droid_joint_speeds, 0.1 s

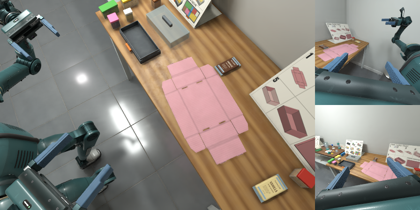R joints 89 70 -22 131 -96 80 31, 376 -239 1227, 91 36 -20, 40 -90 18, 110. L joints 39 40 18 119 -65 89 -17, 371 219 1106, 26 -95 -17, -96 -26 -3, 110. Torso joints 255. Base. Camera 491 -356 1579, 16 33 -93, 83 -55 -5

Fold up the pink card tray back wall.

[-0.01, -0.02, -0.02, -0.01, -0.02, 0.00, 0.00, 0.00, 0.00, 0.00, -0.01, -0.02, -0.01, 0.00, -0.02, 0.00, 0.000, 0.222, -0.087, 0.03]
